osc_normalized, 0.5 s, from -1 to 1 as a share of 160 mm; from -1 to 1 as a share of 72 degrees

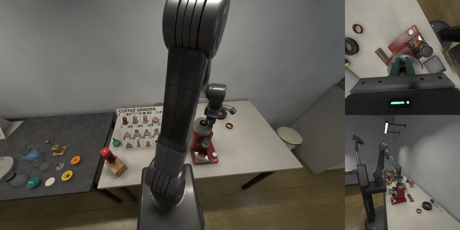R 344 -270 260, -2 -10 -99, -85 53 -3, 14. Base. Camera -89 -8 817, 69 -6 -72, -8 -100 0

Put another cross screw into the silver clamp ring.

[0.003, 0.001, 0.000, 0.000, 0.000, 0.000, 0.85, 0.000, 0.000, 0.000]
